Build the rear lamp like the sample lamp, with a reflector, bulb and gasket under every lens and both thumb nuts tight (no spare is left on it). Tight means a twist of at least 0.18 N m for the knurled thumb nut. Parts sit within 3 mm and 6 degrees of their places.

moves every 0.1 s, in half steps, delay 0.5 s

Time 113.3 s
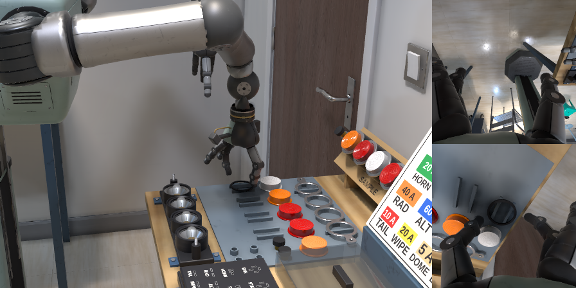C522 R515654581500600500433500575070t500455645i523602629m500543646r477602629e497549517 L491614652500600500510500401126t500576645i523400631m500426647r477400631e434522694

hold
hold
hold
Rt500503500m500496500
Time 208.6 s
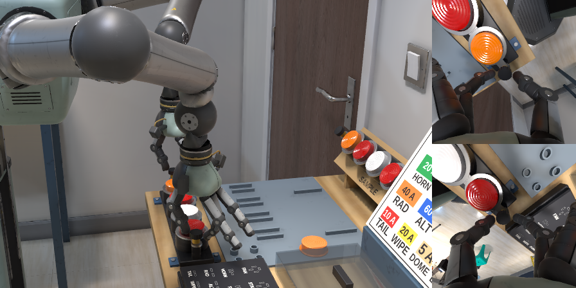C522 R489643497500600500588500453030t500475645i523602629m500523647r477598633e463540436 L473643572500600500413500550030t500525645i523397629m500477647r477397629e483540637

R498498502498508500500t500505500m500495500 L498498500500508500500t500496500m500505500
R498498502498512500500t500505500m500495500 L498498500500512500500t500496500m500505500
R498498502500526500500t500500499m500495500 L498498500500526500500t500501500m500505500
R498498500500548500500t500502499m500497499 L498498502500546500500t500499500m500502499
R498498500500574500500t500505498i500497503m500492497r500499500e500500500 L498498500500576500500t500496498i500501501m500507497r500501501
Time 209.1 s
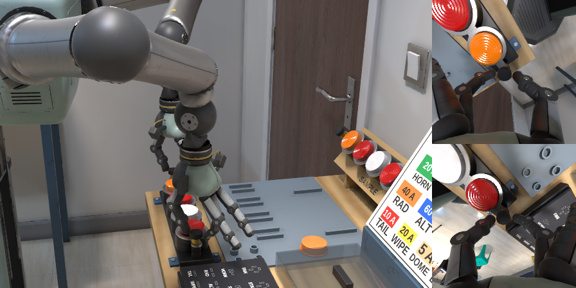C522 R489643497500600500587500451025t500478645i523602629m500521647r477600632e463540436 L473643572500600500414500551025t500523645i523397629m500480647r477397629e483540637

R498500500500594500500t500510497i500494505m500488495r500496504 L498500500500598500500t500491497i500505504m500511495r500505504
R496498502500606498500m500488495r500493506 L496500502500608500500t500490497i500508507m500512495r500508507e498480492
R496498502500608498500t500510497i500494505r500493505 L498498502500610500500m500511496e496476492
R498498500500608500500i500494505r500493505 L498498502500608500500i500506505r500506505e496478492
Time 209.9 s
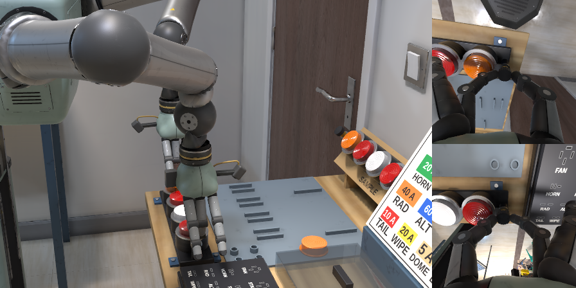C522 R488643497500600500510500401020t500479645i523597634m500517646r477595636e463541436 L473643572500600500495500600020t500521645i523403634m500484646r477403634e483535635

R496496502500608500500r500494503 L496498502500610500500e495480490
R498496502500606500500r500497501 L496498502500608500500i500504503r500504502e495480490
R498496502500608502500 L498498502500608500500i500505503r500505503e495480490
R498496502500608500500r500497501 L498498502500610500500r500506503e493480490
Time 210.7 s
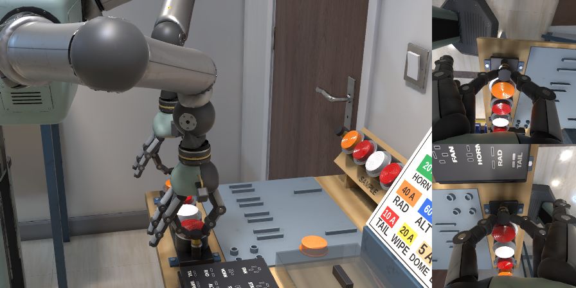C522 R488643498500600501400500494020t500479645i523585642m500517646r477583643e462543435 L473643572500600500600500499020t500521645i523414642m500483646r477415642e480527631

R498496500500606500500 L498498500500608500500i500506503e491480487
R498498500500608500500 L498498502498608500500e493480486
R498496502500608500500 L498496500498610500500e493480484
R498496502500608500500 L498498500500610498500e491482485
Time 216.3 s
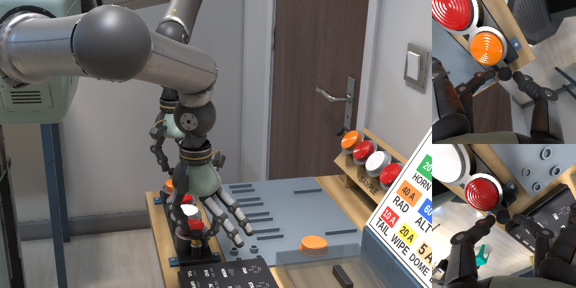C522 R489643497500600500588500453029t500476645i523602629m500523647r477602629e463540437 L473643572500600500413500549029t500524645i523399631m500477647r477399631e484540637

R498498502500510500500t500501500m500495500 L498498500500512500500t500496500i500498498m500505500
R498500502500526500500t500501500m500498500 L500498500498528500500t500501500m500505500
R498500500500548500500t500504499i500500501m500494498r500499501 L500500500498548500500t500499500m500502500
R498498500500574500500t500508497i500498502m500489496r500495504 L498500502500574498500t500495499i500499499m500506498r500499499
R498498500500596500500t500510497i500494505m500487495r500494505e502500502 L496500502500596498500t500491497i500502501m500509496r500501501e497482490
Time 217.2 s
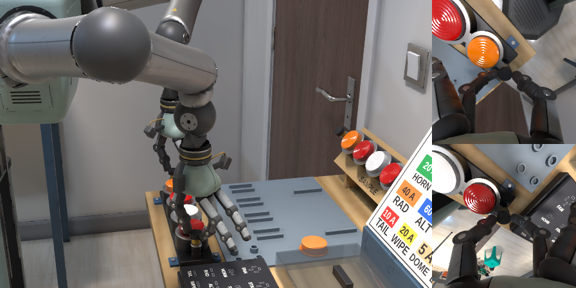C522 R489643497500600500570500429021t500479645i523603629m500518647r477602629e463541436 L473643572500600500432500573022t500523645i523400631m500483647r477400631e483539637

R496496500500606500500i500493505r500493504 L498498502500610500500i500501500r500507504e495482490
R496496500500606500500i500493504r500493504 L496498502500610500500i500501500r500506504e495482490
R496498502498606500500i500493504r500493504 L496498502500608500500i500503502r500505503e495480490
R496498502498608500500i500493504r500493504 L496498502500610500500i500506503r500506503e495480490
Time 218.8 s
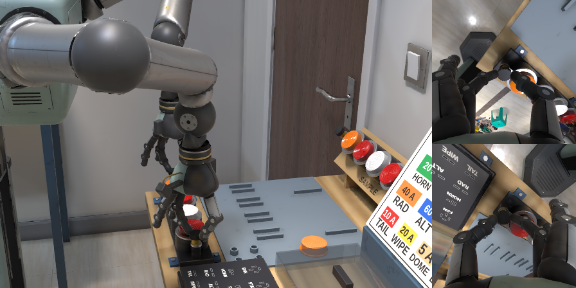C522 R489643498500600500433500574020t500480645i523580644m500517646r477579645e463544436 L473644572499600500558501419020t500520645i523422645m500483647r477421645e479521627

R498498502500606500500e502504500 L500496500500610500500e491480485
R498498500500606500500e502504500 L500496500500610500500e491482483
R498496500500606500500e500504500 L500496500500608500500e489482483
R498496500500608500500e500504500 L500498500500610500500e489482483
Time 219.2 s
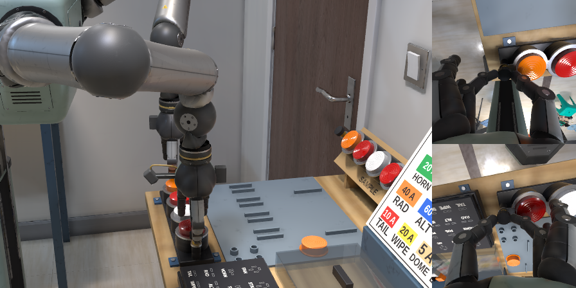C522 R489643498500600500507500600020t500480645i523580644m500518646r477579645e463545435 L473644572500600500480500402020t500520645i523422645m500483647r477422645e476517624

R498496500500606500500e500504500 L498496500498608500500e489482483
R498498500500600500500e500502500 L498496500498602500500e489482483
R498498500500564498500 L498498500500566500500e493490488
hold
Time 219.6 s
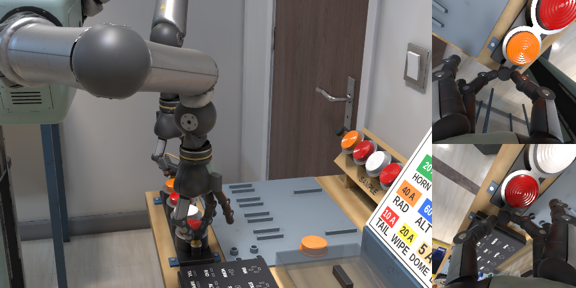C522 R489643498500600500577500564020t500480645i523580644m500518647r477579645e463546435 L473643572500600500415500448020t500520645i523422645m500483647r477422645e474513620

hold
R498496502500500500500 L498496500500500500500
hold
hold
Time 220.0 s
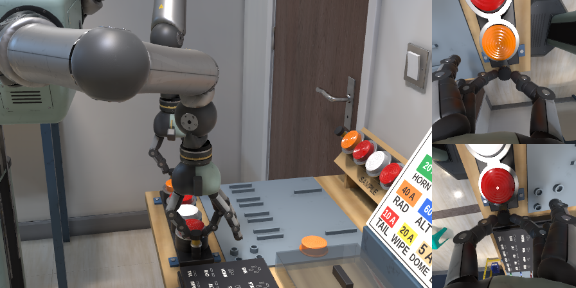C522 R489643497500600500600500496020t500480645i523580644m500518647r477579645e462546435 L473644572500600500402500520020t500521645i523422645m500483647r477422645e472510616

R500498500500496500500t500507498i500499500m500490497 L498496502500496500500t500493498m500510497
R500498502500490500500t500502499m500497499 L498496502500490500500t500498499m500504499
R500498502498474500500t500499500i500501500m500501500 L498498502500474500500t500501500m500499500
R500498502498452500500i500501500 L498498502500452500500
R498498502500424500500m500501500 L498500502500426500500t500501500
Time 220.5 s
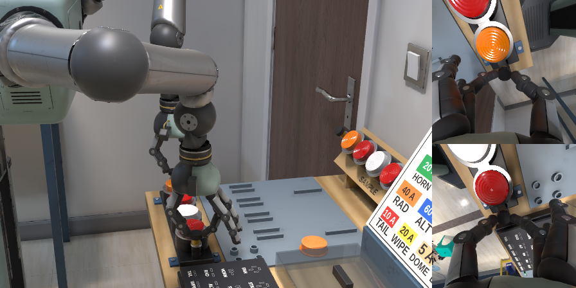C522 R489643497500600500600500492020t500480645i523580644m500518647r477579645e462546435 L473643572500600500403500525020t500521645i523422645m500483647r477422645e472510616

R496498502500402500500t500499500m500502500e500496500 L498500502500404500500t500501500m500499500e511516517
R496498502500392500500t500498500m500504500e500492502 L498500502500394498500t500503500m500497500e509516517
R496498502500390500500t500496500m500504500e502494502 L496498502500394498500t500504500m500496500e511518517
R498498502500388500500t500497500i500505497m500503500r500505497e502496502 L496498502500392500500t500504500e511520519
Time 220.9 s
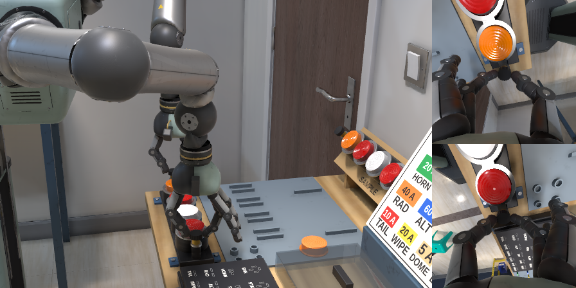C522 R489643498500600500599500512023t500478645i523581644m500518647r477579645e463546435 L473643572500600500400500505023t500522645i523422645m500482647r477422645e473511617

R498498502500388500500t500499500i500512493r500513492e502496502 L496500502500392500500t500501500i500491495r500491495e511520517
R496498502500390500500i500513492r500514492e500498502 L496500502500394500500t500499500i500483491r500486492e511520517
R496498502500392500500i500513491r500515490e500498500 L498498502500394500500i500483491r500482490e511518515
R496498500500390500500i500510492r500512491e502496502 L498498500500392498500i500488492r500485491e511520515
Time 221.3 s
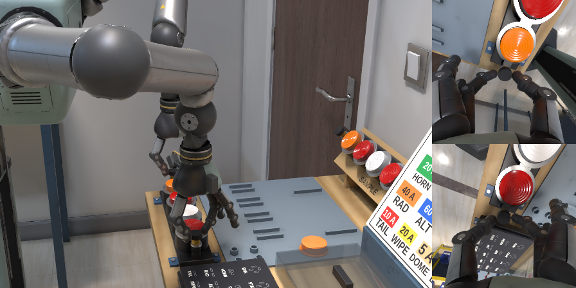C522 R489643498500600500563500578027t500476645i523581644m500522647r477579645e463545435 L473643572500600500424500435027t500524645i523422645m500479647r477422645e475514621

R498498500500390500500i500509493r500509493e502496502 L498500500500394498500i500493495r500491494e509522513
R498498502500390500500i500507495r500506495e502496502 L496500500500394500500t500501500i500496497e509522513
R496498502500390500500e502496502 L498498500500394500500e509520513
R496498500500388498500e502496502 L498500502500392500500i500496497r500499499e509522511
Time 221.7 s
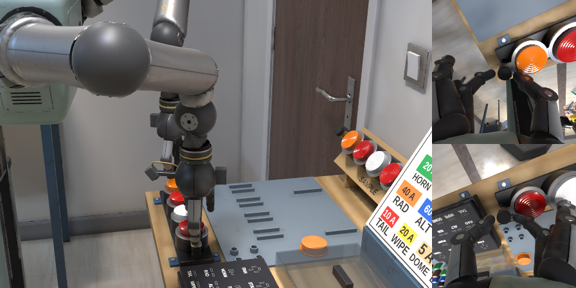C522 R489643498500600500485500599030t500475645i523593637m500523647r477593637e463545435 L473643572500600500494500400029t500524645i523408638m500477647r477410638e477518625

R496498500500390498500i500501499r500502498e502496502 L498500502500392500500i500497497r500497498e507520512
R496498502500390500500e502496502 L496500500500392500500r500497497
R498498502500390500500e504498504 L498498500500394500500i500497497r500497497
R500498502500390500500e504496504 L498498502500394500500i500497498
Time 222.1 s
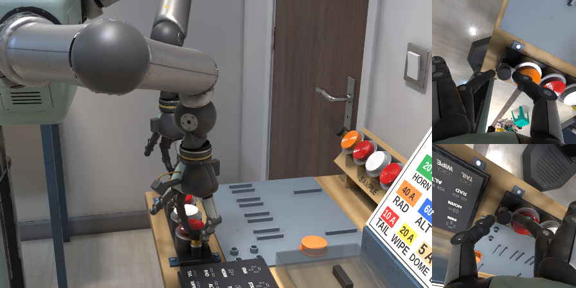C522 R488643498500600500417499556030t500475645i523602630m500523647r477602630e463544436 L473643572500600500568500426029t500524645i523402633m500477647r477402633e479523628

R498498500500390500500e502496504 L498500502500394500500i500497498
R498498500500390500500e500496502 L498500502500394500500i500496496
R498498500500390498500e500496502 L498498502500394500500
R498500500500388498500e502496504 L498498500500392500500i500497497r500499500
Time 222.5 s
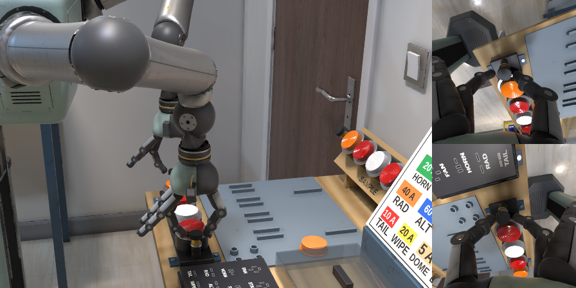C522 R488643498500600500403500476030t500475645i523601631m500523647r477601631e463543436 L473643572500600500600500498029t500525645i523402633m500477647r477399630e481527631

R498498502500390500500 L498498500500392500500i500498498
R500498502500390500500 L500500500500392500500
R498498502500390500500t500499500 L500500502500394500500e504520506
R498498502500388500500 L500500502500392500500e502516506
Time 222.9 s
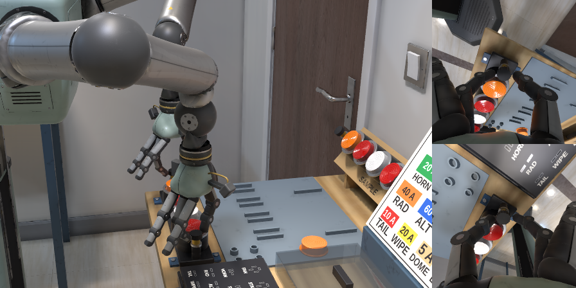C522 R488643497500600500452500412030t500475645i523601631m500523647r477601631e463542436 L473643572500600500571500570030t500525645i523400632m500477647r477398629e482531634

R498498502500396500500e504492506 L498498502500400500500e502516506
R498498502500436500500 L498498502500438500500i500497498
Lm500499500
Li500496496
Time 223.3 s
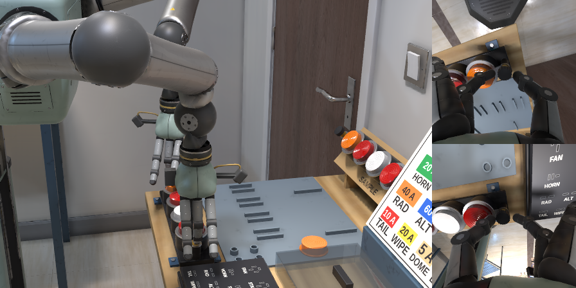C522 R488644497500600500532500405029t500476645i523601631m500523647r477601631e463541436 L473644572500600500499500600029t500525645i523401633m500477647r477397629e483536636

hold
hold
R498498502500504498500t500503500m500497500r500502498 L496500500500504500500t500498500m500503500
R496498502500506498500t500506500m500495500 L496500500500506500500t500495500m500506500
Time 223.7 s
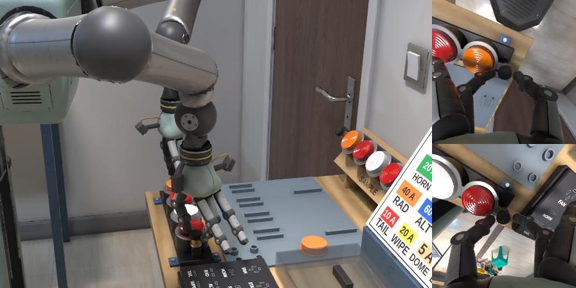C522 R489643497499600500574500432030t500475645i523601631m500523647r477601631e463540437 L473643572500600500452500588029t500525645i523400632m500478647r477397629e483538637

R496496502500508500500m500495500 L496498502500508500500
R496496500500512500500t500506500m500495500r500502498 L496498502500512500500t500499500m500506500
R498498500500526500500t500501500m500494500 L496498502500526500500t500501500m500506500
R498498500500546500500t500507498i500501499m500491497r500501499 L498498500500546498500t500495498m500508497
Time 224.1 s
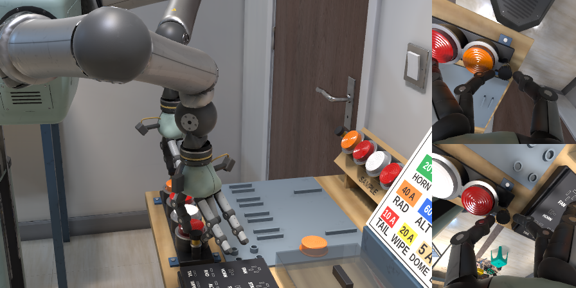C522 R489643497500600500573500431030t500475645i523601631m500523647r477601631e463540437 L473644572500600500453500588029t500525645i523398629m500477647r477397629e483538636

R498498500500576500500t500516493i500499501m500478490r500499501 L498498500500574500500t500485494i500503503m500521490r500503503
R498498500500602500500t500525488i500495504m500467482r500496503e504500502 L496498502500596500500t500476490i500506505m500532482r500506505e496480492
R498498502500610500500t500527487i500493506m500466480r500494505e504498504 L496498504500604500500t500474488i500506505m500535479r500506505e495476490
R498498500498612500500t500527487i500492506m500466480r500493505e502502502 L496498502500606500500i500506505r500506505e496480492
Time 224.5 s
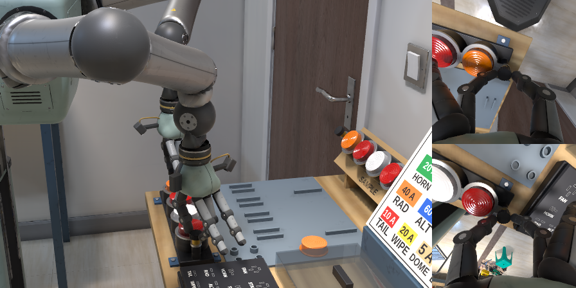C522 R488643497500600500564500423022t500479646i523601631m500519647r477600631e463541436 L473643572500600500464500593022t500523645i523398629m500482648r477397629e483538636

R498496500498612500500i500494505r500494505e502504500 L496498502500604500500i500506505r500506505e496482492
R498496500500614500500i500494504m500466481r500494504e500504500 L496498504500606500500i500507505r500506505e496480492
R498498500500614500500i500494504r500494504e500504500 L498498504500608500500t500476489i500507505r500507505e496480492
R498496500498614500500e502504502 L498498504500606500500i500507504e494480492
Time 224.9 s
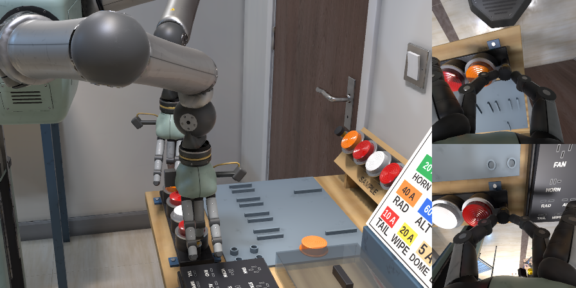C522 R488643497500600500501500400018t500480645i523597634m500516646r477597634e463541436 L473644572500600500529500596018t500520644i523402633m500484646r477402633e483534634

R498496500498614500500i500496502r500495503e502504502 L498496504500606500500i500507504e494480492
R498496500498612500500e502504500 L498496504500606498500i500507504r500502502e493480490
R498498500500614500500i500497501e502502500 L498496502500606498500i500507504r500503501e493480488
R498498498500612500500i500496502r500498501 L498496502500604500500e493480488
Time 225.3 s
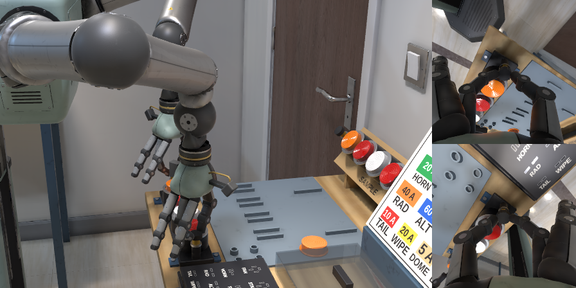C522 R488643498500600501426500433018t500480645i523590639m500516646r477590639e462542436 L473644572500600500588500547018t500520644i523409638m500484646r477408638e481530632

R498498498500614500500i500495502r500498501 L500496502500606500500r500500499e493480490
R496498498498608500500i500495502r500498501 L500496502500602500500e493480490
R496498500498584500500 L500496502500580500500e494484492
R496498500500558500500i500497501m500465480r500498501 L500496502498556498500e496488496
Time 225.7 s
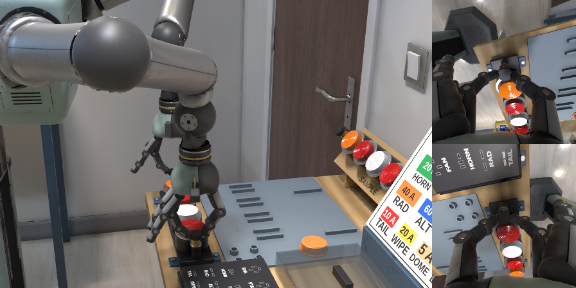C522 R488644498500600501401500511018t500481645i523585642m500516646r477585642e463543436 L473644572500600500595500470018t500520644i523417643m500484646r477412640e480526630

R496498500500544500500 L500496502498544498500
R496498500500542502500 L498498500500542500500
R496498500500542502500 L500498500500542500500
R496498500500540500500 L500496502500540500500
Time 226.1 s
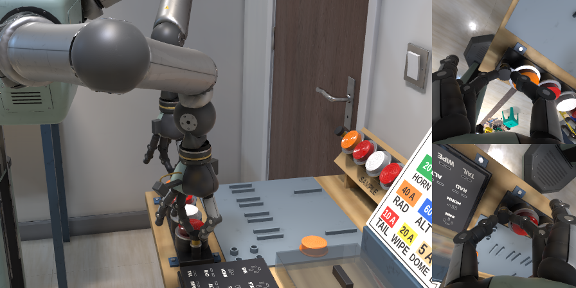C522 R489644498500600500435500576018t500481645i523579644m500516646r477583643e463544436 L473644572499600501552501415018t500520644i523420644m500484646r477417644e479522627

R494498500500532500500r500498501 L498496502500530498500
R494498500500520500500 L498498500500520498500
R494498500498516500500 L498498500498514500500
R498498502500496500500 L498498502500494500500
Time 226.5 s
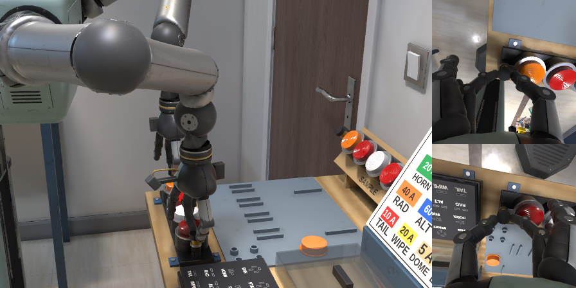C522 R489644498500600500463500593018t500481645i523578645m500516646r477582644e463544435 L473644572499600500522500402018t500520644i523420644m500484646r477417644e478520626

hold
hold
hold
hold
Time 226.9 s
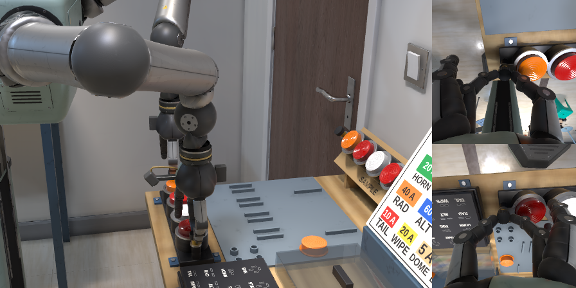C522 R489644498500600500480500598018t500481645i523578645m500516646r477581644e463545435 L473644572500600500505500400018t500520644i523420644m500484646r477417644e478519626

L498498502498512500500
L498498502498524500500
L500498502498532500500
L500498502498538500500
L500498502500542500500
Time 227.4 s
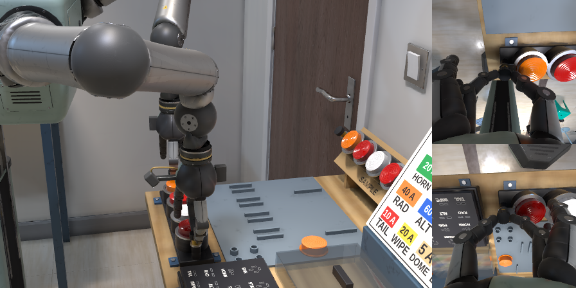C522 R489644498500600501475499597018t500481645i523578645m500516646r477581644e463545435 L473644572500600501509501400018t500520644i523420644m500484646r477417644e478520626

L500498502500542498500
L500498502500532498500
L500498502500520500500e496492494
L500498502500516500500
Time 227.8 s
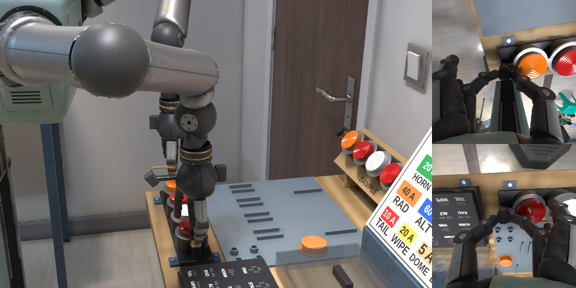C522 R489644498500600501475499597018t500481645i523578645m500516646r477581644e463545435 L473644572499600500491499400018t500520644i523420644m500484646r477417644e478519626

L500498502500514500500
L500498502500514500500
L500498502498516500500
R498498502500500500500 L498498502500498500500
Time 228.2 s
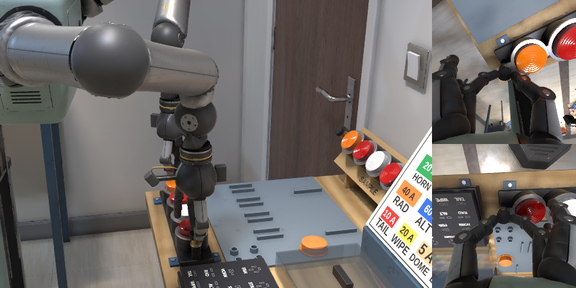C522 R489644498500600501475499597018t500481645i523578645m500516646r477581644e463545435 L473644572500600500466500406018t500520644i523420644m500484646r477417644e477518625

hold
hold
hold
hold
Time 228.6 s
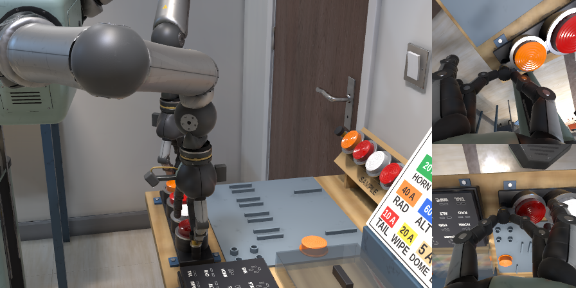C522 R489644498500600501475499597018t500481645i523578645m500516646r477581644e463545435 L473644572499600500457500410018t500520644i523420644m500484646r477417644e477517624

Rt500520492m500472487 Lt500481492m500528486r500496497
Rt500507498m500490497 Lt500493498m500510497r500498499
Rt500499500m500500501 Lt500501500m500500501r500499500
Rm500501500 Lm500499500
L498500502t500501500
Rt500500499m500500499 Lm500500499
Rt500498499i500502499m500503499r500501499 Lt500503499i500496498m500497499r500497498
Rt500493499i500509496m500507499r500508495 Lt500507500i500490494m500491499r500492495
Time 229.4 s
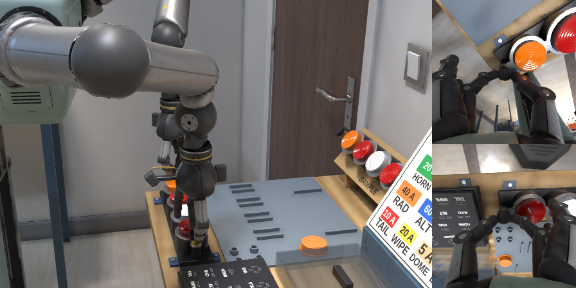C522 R489643498500600501475499597019t500480645i523578645m500517647r477581644e463545435 L473644572499600500459500409019t500521644i523420644m500484647r477417644e477517624

Rt500488500i500513493m500512500r500513492 Lt500513500i500487492m500487500r500487491
Rt500487500i500517490m500512500r500515490 Lt500513500i500487491m500487500r500487491
Rt500491500i500515490r500514490 Lt500509500i500487491r500491493
Ri500512491m500508501r500510492 Lt500503500i500490492r500493494
Ri500508494r500507495 Lr500495495
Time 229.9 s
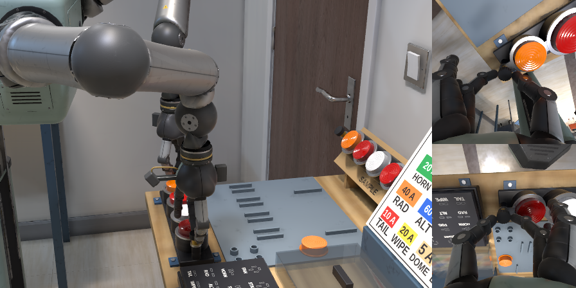C522 R489644498500600501475499597024t500478645i523578644m500520646r477581644e463545435 L473644572499600500459500409025t500524644i523418644m500481646r477415643e477517624

Rr500504497 Li500497497
R498494502 L498494502i500498498
R496468502 L498466502i500498498r500498499
R498438500498500500500m500501500r500501499 L500436502500500498500i500498498
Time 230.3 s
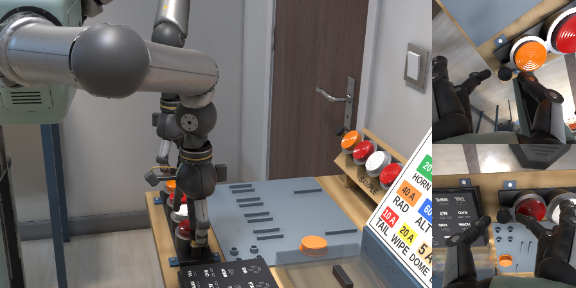C522 R489643498500600501475499597046t500466644i523596634m500530646r477597634e462545435 L473644572499600500459500409049t500535644i523402633m500468646r477402633e477517624

R506420498m500499500 L504418508
R515416491e484450501 L509416519i500497498
R533416484e482438507 L520418535
R549418477498500500500e485440511 L531420548i500496497
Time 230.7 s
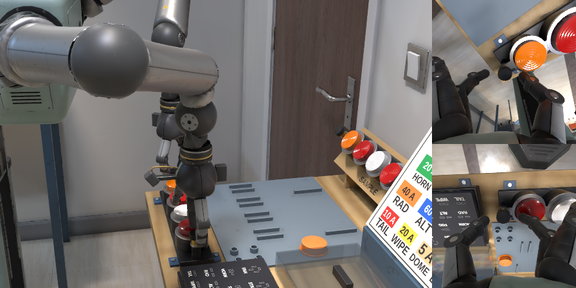C522 R489643498500600501475499597051t500465644i523603629m500534647r477601630e462544435 L473643572499600500459500409050t500535644i523402633m500467646r477398630e476515625

R551426475e487446513 L535428550i500496496
R543438479e493456512 L531440542
R523464487e499476508 L516466525500500500500i500497497
hold
